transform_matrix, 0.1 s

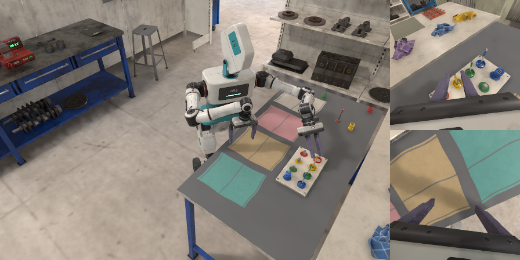R 438 -52 921, 0 0 -100, 0 -100 0, 128. L 701 270 957, 71 3 -70, 4 -100 0, 36. Base. Camera 1481 -597 2052, -72 18 -67, 26 97 -2
right matrix: 1.000 0.000 0.000 0.438 0.000 -1.000 0.000 -0.052 0.000 0.000 -1.000 0.921; gripper: 0.128
left matrix: 0.704 0.038 0.709 0.701 0.026 -0.999 0.028 0.270 0.709 -0.001 -0.705 0.957; gripper: 0.036
base: 0.000 0.000 0.000

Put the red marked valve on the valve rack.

right matrix: 1.000 0.000 0.000 0.437 0.000 -1.000 0.000 -0.052 0.000 0.000 -1.000 0.921
left matrix: 0.704 0.051 0.708 0.684 0.035 -0.999 0.037 0.279 0.709 -0.001 -0.705 0.981
